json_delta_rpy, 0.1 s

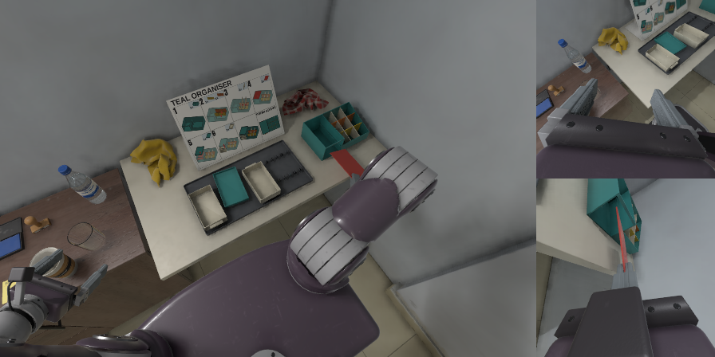R 275 -575 73, 79 -58 -20, 0 -33 95, 2. L 334 272 304, 66 -42 -63, -69 -67 -27, 94. Base. Head -30 59. Camera -1 -35 917, 45 -26 -86, -50 -87 0

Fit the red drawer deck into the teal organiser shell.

{"right": {"position": {"x": 6.2, "y": 1.8, "z": 0.0}, "grip": 0.00}}
